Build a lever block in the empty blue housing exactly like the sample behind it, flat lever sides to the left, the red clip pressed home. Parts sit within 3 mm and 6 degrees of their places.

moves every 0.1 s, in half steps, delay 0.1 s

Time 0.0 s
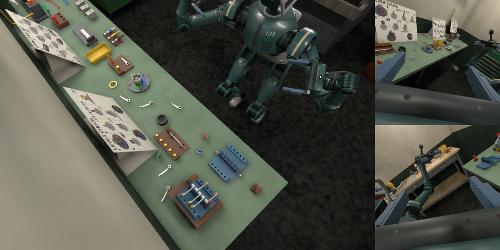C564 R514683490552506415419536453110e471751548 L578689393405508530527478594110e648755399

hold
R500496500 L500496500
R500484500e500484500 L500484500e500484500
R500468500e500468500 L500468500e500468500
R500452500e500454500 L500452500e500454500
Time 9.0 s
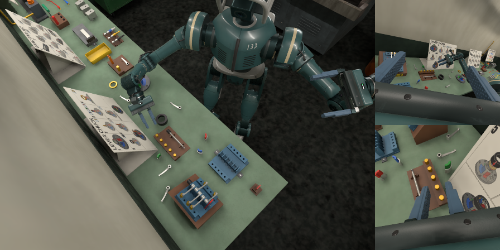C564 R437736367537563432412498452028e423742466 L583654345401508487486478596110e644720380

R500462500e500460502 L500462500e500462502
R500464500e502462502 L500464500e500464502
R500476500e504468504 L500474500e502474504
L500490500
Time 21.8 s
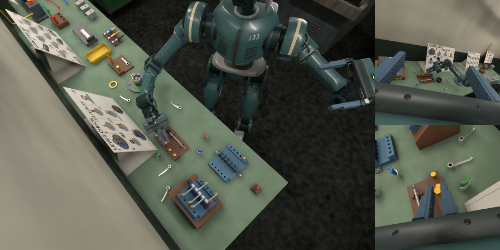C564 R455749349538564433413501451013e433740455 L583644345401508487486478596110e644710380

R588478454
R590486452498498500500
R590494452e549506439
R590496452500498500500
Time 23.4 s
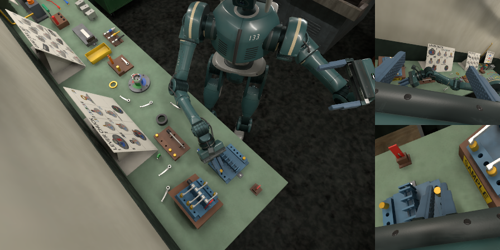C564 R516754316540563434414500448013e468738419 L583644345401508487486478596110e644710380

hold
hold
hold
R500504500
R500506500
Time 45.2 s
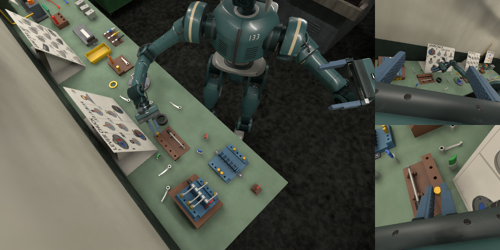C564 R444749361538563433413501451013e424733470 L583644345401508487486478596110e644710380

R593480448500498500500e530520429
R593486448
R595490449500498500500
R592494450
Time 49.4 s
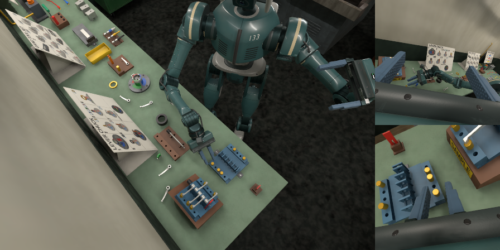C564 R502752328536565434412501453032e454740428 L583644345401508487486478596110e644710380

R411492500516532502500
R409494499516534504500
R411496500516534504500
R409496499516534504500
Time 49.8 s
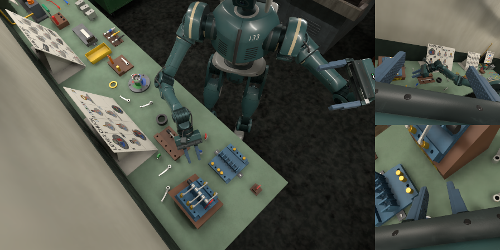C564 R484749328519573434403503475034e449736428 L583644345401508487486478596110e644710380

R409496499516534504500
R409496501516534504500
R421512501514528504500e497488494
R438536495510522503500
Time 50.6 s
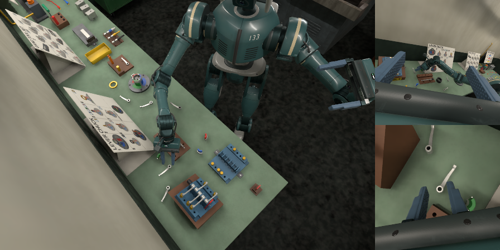C564 R456757327494583445401501511034e446733427 L583644345401508487486478596110e644710380

hold
R502500500
hold
R500510496500500500494
R497526492500498500500
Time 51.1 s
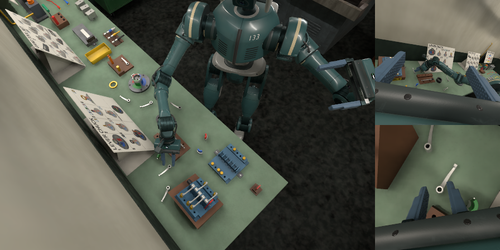C564 R456758326494583445401501511034e447733427 L583644345401508487486478596110e644710380

R497536490500496500500
R499534492
R500524496
hold
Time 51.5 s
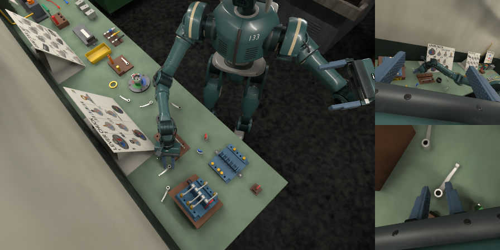C564 R456765325495583445400501509028e448734427 L583644345401508487486478596110e644710380

hold
hold
R500500500500500500472
hold
hold
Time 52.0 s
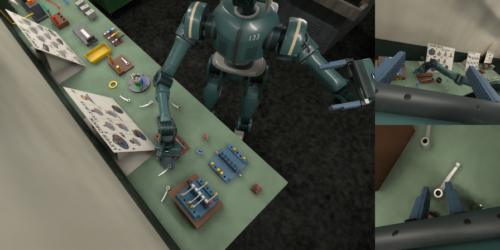C564 R456766325495583445400501509025e448734427 L583644345401508487486478596110e644710380

hold
hold
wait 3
R500476502 L488512499504498498460
R501448506 L474526495506496499460
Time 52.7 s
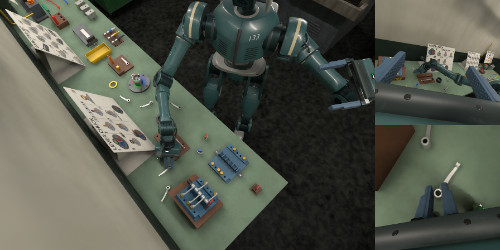C564 R456766325495583445400501509015e448734427 L583644345401508487486478596110e644710380

R513420510494498497500 L457544493512492497460
R531410512491494493500 L443556491517488496460
R553412512481490488500 L433566490519486494460
R573424515476486483500e500518516 L429570488521486496460
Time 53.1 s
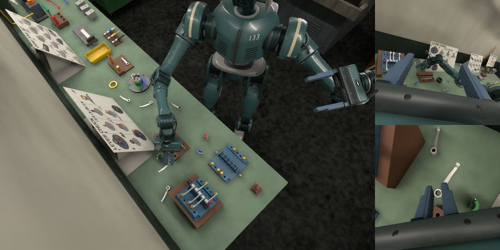C564 R459751326498581442400503508015e445731427 L575652344402511483480470593078e645714382

R582436518474484479500e508530519 L427572487521488496460
R585436516472484479500 L425574489521488494460
R585438516470484478500 L427572489521486494465e484522498
R584436518470484480500 L427572489521486494500
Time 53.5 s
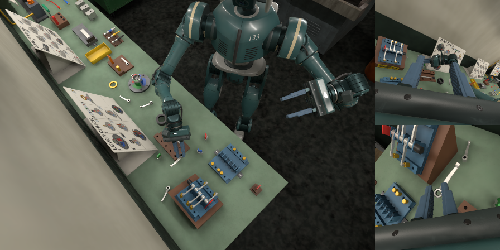C564 R475737330515568428402517495015e446736430 L559667341405518476470458586042e644720384

R582436518472484481500 L425574487521486496500
R582436518472484479500 L425574487521486496500
R584436520472484479500 L427574487523486495500
R582438524472484481500 L427572489521486494500
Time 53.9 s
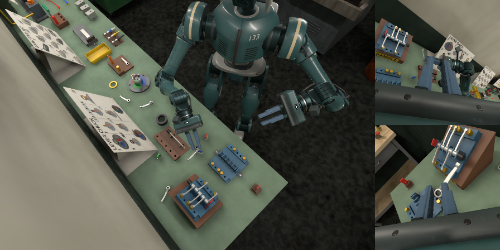C564 R492723333532549419406528480015e449740432 L544683339408525469461447575016e638724382

R578448525472484483500 L429572490521486494500
R571458527476486483500 L429570488521486494500
R556468523482490486500 L429562484519486496500
R538478517487494490500 L436548480517488496500
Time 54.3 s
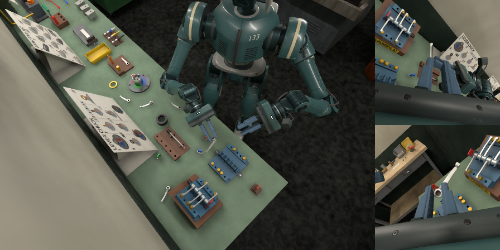C564 R509712338546527416414535464015e455746433 L529698337413534465451438561016e629729379

R519490508493496495500 L450534482515492496500
L466520484510494497500
R500500500 L481510492
L494504497
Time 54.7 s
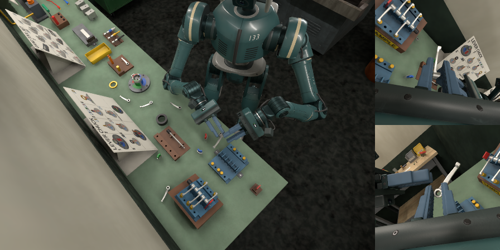C564 R514709341550520416416536459015e457748434 L518706333416540463446433551016e618731376

hold
hold
hold
L483506492
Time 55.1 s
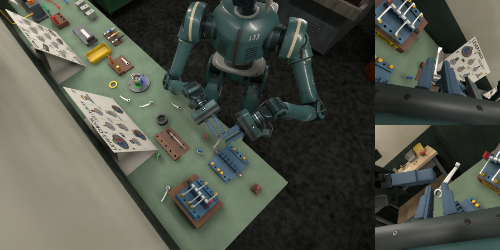C564 R514709341550520416416536459015e457748434 L517707333416540463446433551016e617731376

L468512484500498500500
L464514482
L470510484
L483506492498500502500
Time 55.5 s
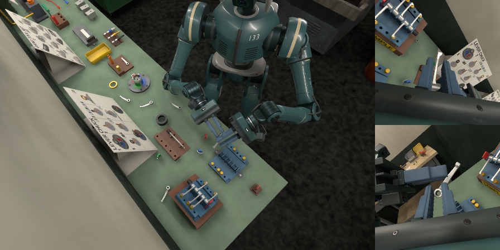C564 R514709341550520416416536459015e457748434 L511709330416540462445433550016e613732375

hold
hold
L502500500500500500484
hold
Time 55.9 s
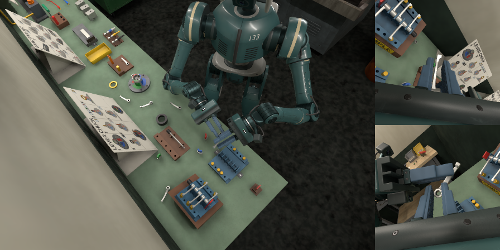C564 R514709341550520416416536459015e457748434 L509709329416539462446433551016e611732375

L500500500
hold
hold
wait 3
R500500500500500500515
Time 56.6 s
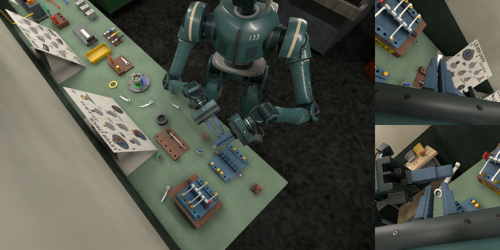C564 R514709341550520416416536459015e457748434 L509710329416539462446433551004e611732375

R500500500500500500509
hold
hold
R495498509
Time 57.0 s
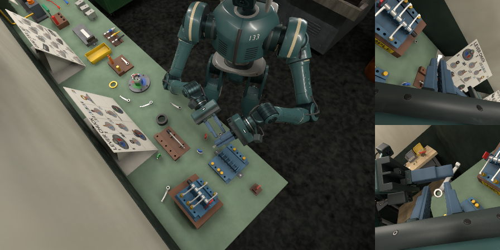C564 R514709341550520416416536459024e457748434 L509709329416539462446433551004e611732375

R485492526
R467494542502500502500 L500508500500500496500
R448506552505502509500 L500520498499502492500
R432524550508504517500 L500538496496506483500
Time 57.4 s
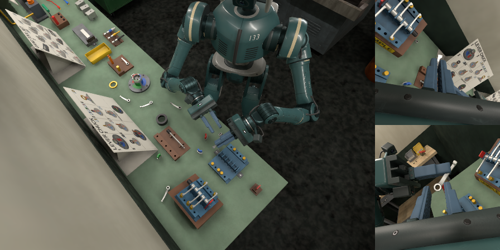C564 R509708347550521416416535459024e454748437 L509711329417540462445434551004e611732375

R423542539511506523500 L500556496493510477500
R418554529515506528500 L500568496489512473500
R416556526515506530500 L502574496489514471500
R416556526515506530500 L502576496490514469500
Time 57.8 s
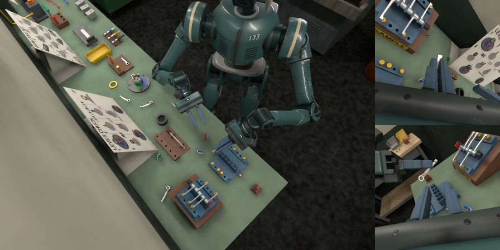C564 R493717355541536416409523466024e442746448 L510722328422552465439447559004e612731374

R418556527515506530500 L502576496490514469500
R425550525513506528500 L502574496492512469500
R433544522511506523500 L502572496491512471500
R450534516510504517500 L502566496493510475500
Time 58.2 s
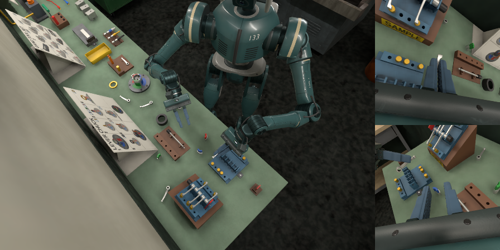C564 R476728361528551419405507471024e432741459 L510738327432566468435466568004e611730374

R465524510507504511500 L502562496494508481500
R479512506503502506500 L502554498497504490500
L502544500
R498500500 L500530500
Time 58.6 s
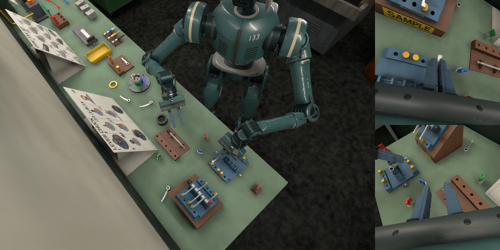C564 R469732363523556421404501473024e429739464 L510750327438572469435476572004e610731374

hold
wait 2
R500500500 L500500500
L502504500
L502510500
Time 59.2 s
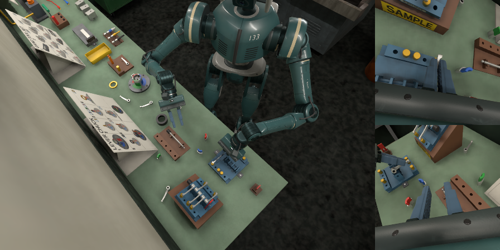C564 R469732363523556421404501473024e429738464 L510753327438572469435476572004e610733375

L502510498
L502508496498500498500
L502506498495500495500
L502506500489500491500
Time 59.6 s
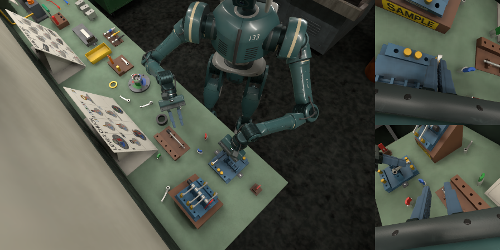C564 R469732363523556421404501473024e429738464 L511755326439573469435476572004e610733375

L500510500486500486500
L500514500482500484500
L500512500482500484500
L500512500486500486500
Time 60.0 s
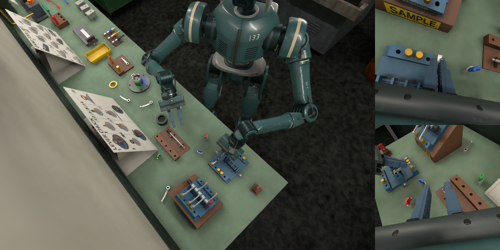C564 R469732363523556421404501473024e429738464 L511756326445574461434489574004e609733375

L500510500489500491500
L500506500
hold
hold
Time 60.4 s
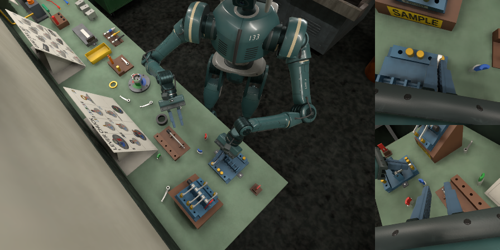C564 R469732363523556421404501473024e429738464 L511758327450574455433500574004e608733375

R496506481500500500510
R491512461502502500500
R483516436504502502500
R479520419
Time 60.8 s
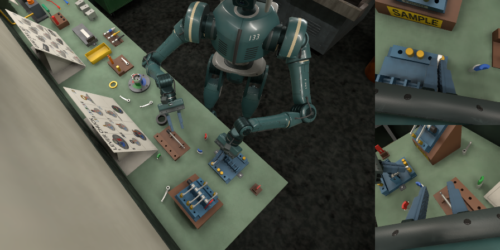C564 R468734357522557421404501474034e430739461 L511758327450574455433500574004e608733375

R477524409504502500500
R475524404504502500500
R475524402504502500500
R475524402504502502500
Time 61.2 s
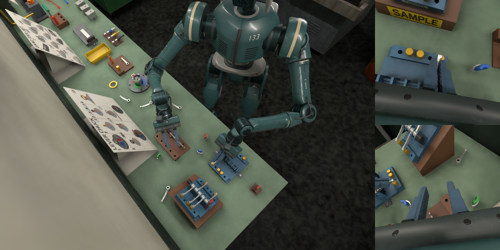C564 R463739338521560423403501475034e434738447 L511758327450574455433500574004e608733375

R475524402504502502500
R473524400
R475528402502504500500
R477534409504504500500
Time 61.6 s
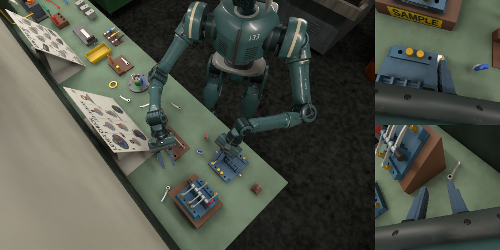C564 R458744318520562424403501475034e441733432 L511758327450574455433500574004e608733375

R484546428
R490558448
R495558471500502502500
R500544486
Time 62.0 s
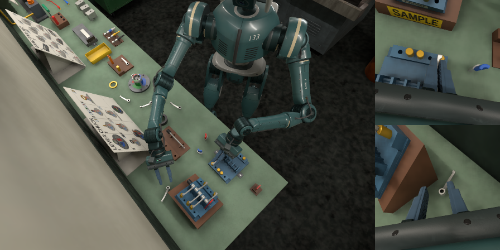C564 R455754304519564425403501477034e450726419 L511758327450574455433500574004e608733375

R501524494
hold
hold
hold
R501518492500498500494
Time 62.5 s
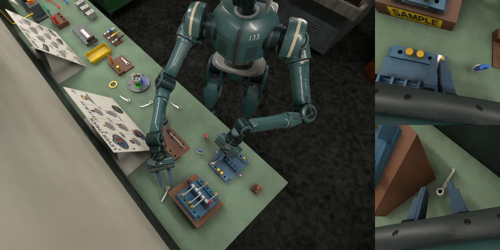C564 R455758303518564425403500477034e453727418 L511758327450574455433500574004e608733375

R502534486500496500500
R504538486500496500500
R501530492
R500518496500498500500
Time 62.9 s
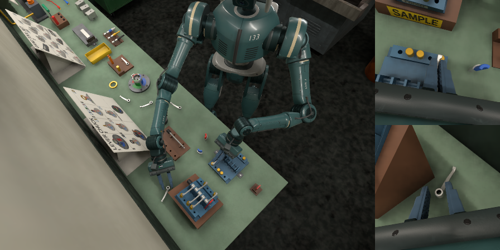C564 R455763301519564425403501475028e456725415 L511758327450574455433500574004e608733375

hold
hold
R500500500500500500472 L500502500500500500514
L500502500500500500505
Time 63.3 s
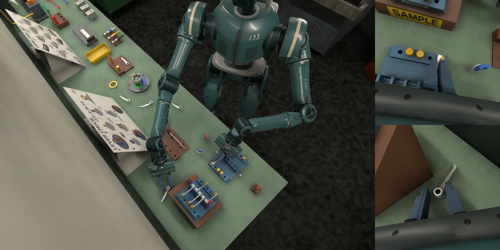C564 R455766300520563425403501474028e457725414 L511758327450574455433500574004e608733375

hold
hold
hold
hold
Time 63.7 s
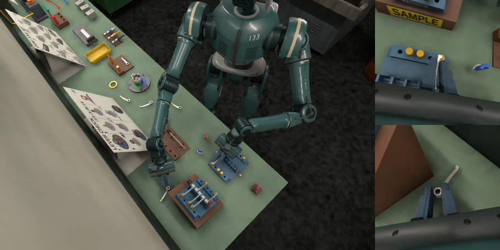C564 R455766300520563425403501474015e457725414 L511758327450574455433500574008e608733375

R500476502 L500478500
R499450506 L498452500500500500508
R502424518498500498500e471508521 L496426504504498504500
R510414531497502494500 L493418509511494513500
R520416549495504487500 L488420513516490520500
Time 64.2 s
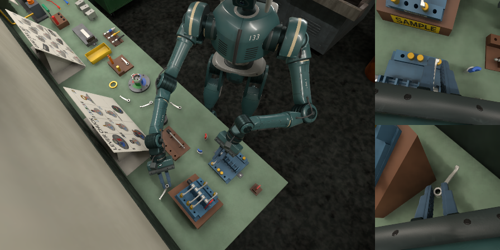C564 R456757302520563425403501474015e454725417 L510749327450574456433499574016e607730373

R533428564494502481500 L486430514517488524500
R538434573492502479500 L482436516519486526500
R539436575492502479500 L482440516519486526500
R543436578493504477500 L482440516519486526500
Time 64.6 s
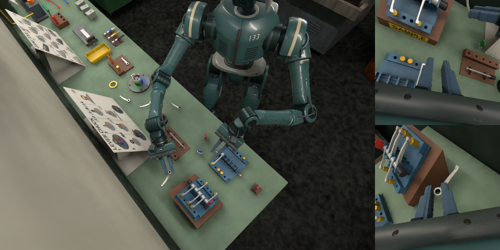C564 R461741314525557422403510477015e445732427 L508734330441570460429479567016e605728371

R543438578493504477500 L484440514519486526500
R543438576491504477500 L482440516519486526500
R542438573491502477500e495528540 L482440516519486526500
R542438573493502477500 L484440516519488526500
